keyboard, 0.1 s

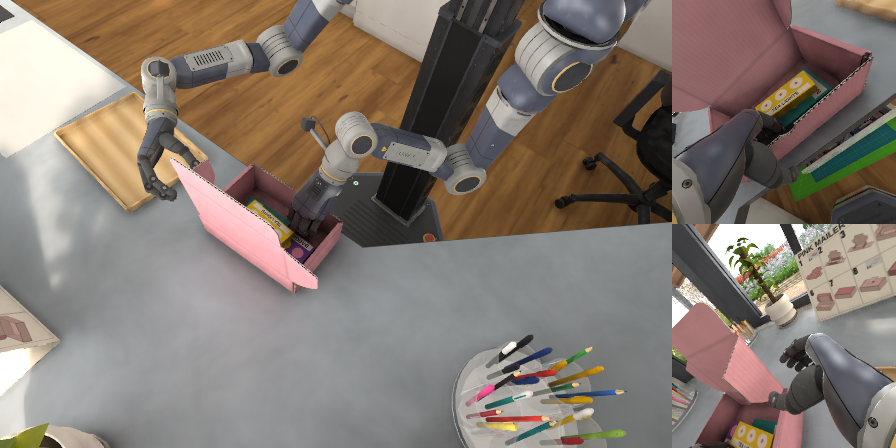R -220 662 468, 72 34 -61, -65 -1 -76, 48, tips 15 15 124, 21 78 125, 4 78 125, -13 79 121, -27 81 109. L 26 782 487, 5 99 13, 68 -13 73, 45, tips 15 -17 125, 21 -76 125, 4 -77 125, -12 -77 121, -28 -79 109. Base. Camera 1554, 10 86 51, 99 -11 0

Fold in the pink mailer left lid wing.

R> w1 L> z7
